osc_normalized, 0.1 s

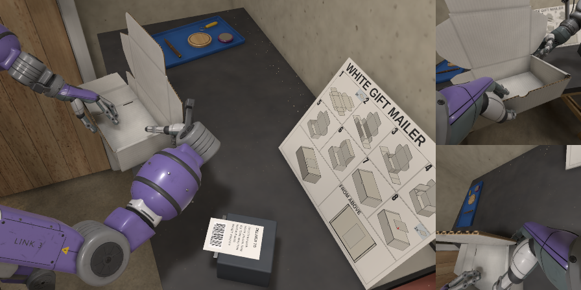R 526 10 903, -41 85 -34, 77 12 -63, 61, tips 15 -5 124, 15 99 125, 6 44 75, -10 40 66. L 392 178 855, -5 -42 -91, -100 6 3, 48, tips 21 -43 124, 25 -104 125, 4 -107 126, -13 -107 121. Base. Camera 242 -648 1615, 38 56 -74, 82 -57 0

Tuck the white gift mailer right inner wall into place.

[0.003, -0.003, -0.002, 0.000, 0.000, 0.000, -0.27, 0.000, 0.000, 0.000, 0.000, 0.000, 0.000, 0.000, 0.000, 0.000, 0.000, 0.000, 0.000, 0.041, 0.034, -0.003, 0.000, 0.001, -0.059, 0.01, 0.000, 0.000, 0.000, 0.000, 0.000, 0.000, 0.000, 0.000, 0.000, 0.000, 0.000, 0.000, 0.000, 0.000, 0.000]
